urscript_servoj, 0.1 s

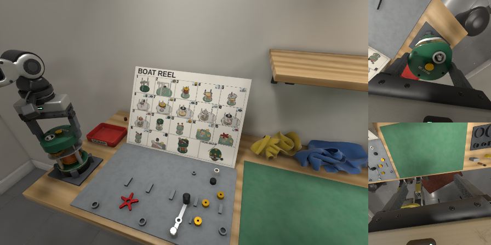R joints 132 64 -98 100 -66 115 -140, 370 -330 362, 0 0 -100, 0 -100 0, 110. L joints 104 73 -107 83 94 -87 -148, 443 471 141, 0 0 -100, -37 93 0, 91. Torso joints 418. Base. Head 13 36. Camera 126 20 481, 79 18 -58, 23 -97 0
servoj([2.2954, 1.1229, -1.7116, 1.7510, -1.1498, 2.0119, -2.4403]) # right
rq_move(0) # right
servoj([1.8106, 1.2670, -1.8687, 1.4507, 1.6489, -1.5106, -2.5868]) # left
rq_move(44) # left
set_torso([0.418])
set_base([0.000, 0.000, 0.0000])
set_head([0.2286, 0.6212])

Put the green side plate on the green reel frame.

servoj([1.7992, 1.2671, -1.8700, 1.4508, 1.6465, -1.4971, -2.5866]) # left
rq_move(67) # left
set_base([0.000, 0.000, 0.0001])
